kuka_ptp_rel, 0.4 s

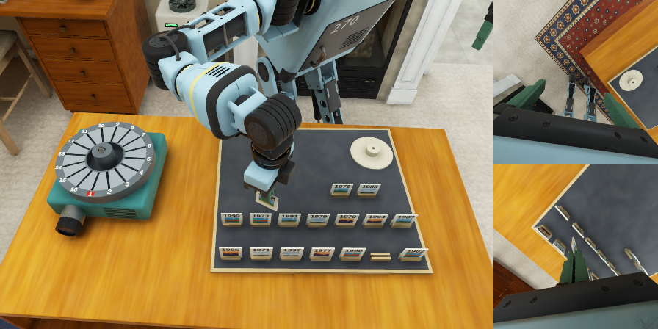R joints 96 84 -64 98 -90 100 -13, 417 -539 178, 0 0 -100, -45 89 0, 2. L joints 124 37 -75 114 107 -106 80, 407 145 284, 0 0 -100, 0 -100 0, 110. Torso joints 442. Base. Camera 736 -804 818, -50 34 -80, 56 83 0

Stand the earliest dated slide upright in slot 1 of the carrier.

R: PTP_REL {A1 -0.32, A2 10.78, A3 0.16, A4 -0.19, A5 3.06, A6 -0.84, A7 -0.47}
R: GRIP(0.1)
L: PTP_REL {A1 0.43, A2 -0.06, A3 0.23, A4 -0.06, A5 0.26, A6 -0.23, A7 0.11}
SET_torso({t1 -2.0})
